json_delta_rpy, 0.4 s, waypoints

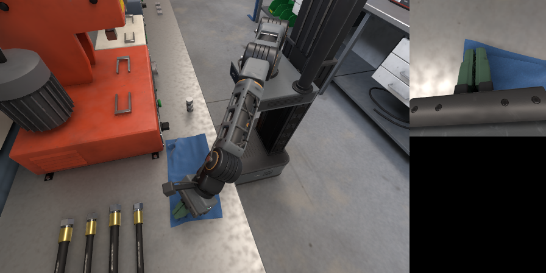R 549 565 24, 66 23 -72, 33 -94 0, 2. Camera 525 728 578, -15 -58 -80, -97 24 1

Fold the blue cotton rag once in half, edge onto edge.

{"arm": {"position": {"x": 4.6, "y": -4.5, "z": 6.3}, "rotation": {"roll": 0.5, "pitch": -0.6, "yaw": -0.3}, "grip": 0.00}}
